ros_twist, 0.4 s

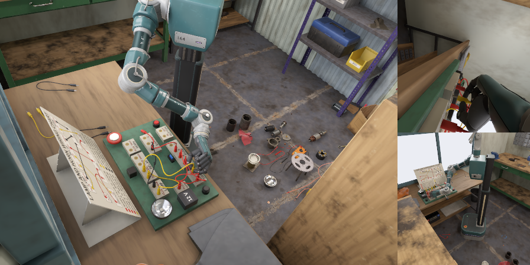R 561 156 850, 81 -44 -38, 50 86 8, 1, tips 19 35 106, 19 56 107, 6 45 63, -10 43 56, -22 42 51. Base. Camera 1211 182 1791, -67 -3 -74, -19 97 14

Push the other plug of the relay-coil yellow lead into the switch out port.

twist: {linear: {x: 0.002, y: -0.003, z: 0.001}, angular: {x: 0.00, y: 0.00, z: 0.00}}
gripper: {position: 0.000}
thumb: {thumb_x: 0.000, thumb_y: 0.000, thumb_z: 0.000}
index: {index_x: 0.000, index_y: 0.000, index_z: 0.000}
middle: {middle_x: 0.000, middle_y: 0.000, middle_z: 0.000}
ring: {ring_x: 0.000, ring_y: 0.000, ring_z: 0.000}
little: {little_x: 0.000, little_y: 0.000, little_z: 0.000}
cmd_vel: {linear: {x: 0.000, y: 0.000}, angular: {z: 0.000}}
